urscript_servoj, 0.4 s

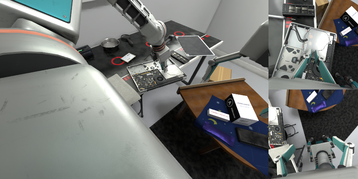R joints 130 4 -95 88 -97 107 -131, 493 47 254, 0 0 -100, 0 -100 0, 144. L joints -35 134 20 109 99 -33 48, 638 379 47, 39 -10 -91, -24 -97 0, 14. Torso joints 185. Camera 159 61 511, 38 50 -78, 80 -61 0
servoj([2.2722, 0.0702, -1.6549, 1.5403, -1.6900, 1.8705, -2.2946]) # right
rq_move(0) # right
servoj([-0.6162, 2.3432, 0.3535, 1.9022, 1.7286, -0.5712, 0.8429]) # left
rq_move(230) # left
set_torso([0.185])

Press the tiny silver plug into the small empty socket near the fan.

servoj([2.2752, 0.0702, -1.6538, 1.5405, -1.6898, 1.8720, -2.2949]) # right
servoj([-0.6660, 2.3532, 0.4546, 1.8617, 1.8327, -0.7913, 1.0826]) # left
rq_move(236) # left
